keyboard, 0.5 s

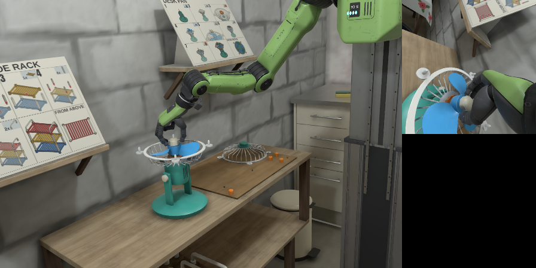R -121 358 1204, 5 95 32, -100 7 -4, 41, tips 15 19 124, 24 75 125, 6 75 125, -10 40 66. Base. Camera 613, -2 27 96, 100 7 0

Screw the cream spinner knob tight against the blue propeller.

> a1 w2 k13 e34 j3 x29 thumb 2 12 -3 index -1 -6 -1 middle 0 -6 -2 ring 0 0 -2
